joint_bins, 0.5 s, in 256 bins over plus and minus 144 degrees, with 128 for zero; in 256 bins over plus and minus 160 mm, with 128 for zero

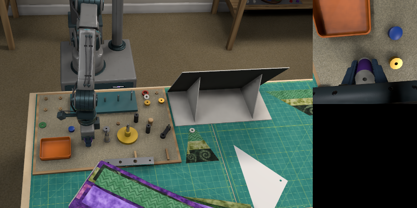R joints -6 26 -10 103 6 52 82, 556 -22 25, 0 0 -100, -100 0 0, 30. Torso joints 460. Base. Camera 1443 -17 1223, -65 18 -74, 16 98 9

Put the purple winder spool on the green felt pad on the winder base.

128 117 127 135 126 132 128 51 128 128 128 128
